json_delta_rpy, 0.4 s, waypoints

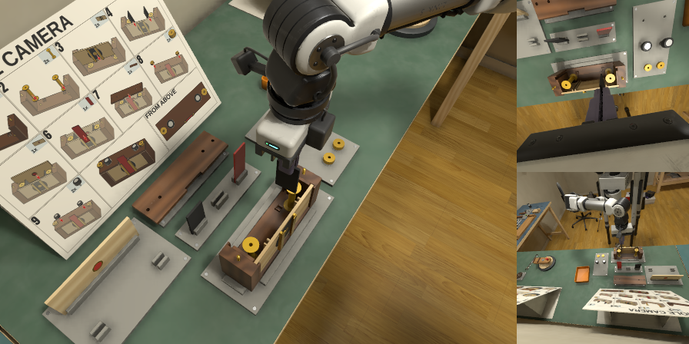R 608 197 167, 0 0 -100, 41 -91 0, 3. Camera 381 416 636, 43 -31 -85, -58 -81 1

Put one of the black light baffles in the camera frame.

{"arm": {"position": {"x": -4.9, "y": -3.8, "z": -9.5}, "rotation": {"roll": 0.0, "pitch": 0.0, "yaw": -4.0}, "grip": 0.00}}
